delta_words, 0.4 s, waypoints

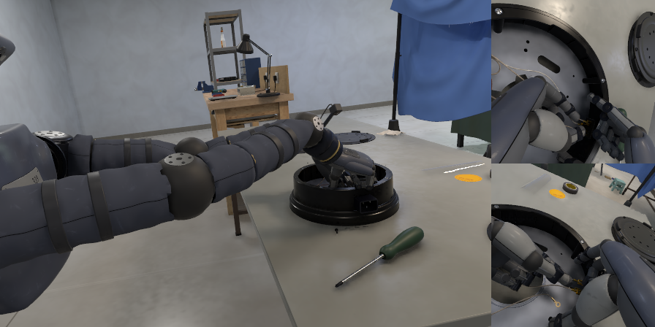R 227 304 753, 8 95 29, 99 -9 3, 60, tips 17 -4 125, 15 98 126, 6 44 74, -10 40 66, -22 39 60. L 229 294 774, 7 30 -95, -64 -72 -27, 1, tips 15 -35 125, 16 -58 125, 6 -44 74, -10 -40 66, -21 -39 60. Camera 368, -3 27 96, 99 11 0

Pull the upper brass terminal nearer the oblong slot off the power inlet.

R down 19 near 2 tipaway 1 tipleft 1 open 5t491495498i500500500m500499501r500500500l500500500 L right 5 near 1 ccw 1 open 1t500500500i499499501r500500500l500500500
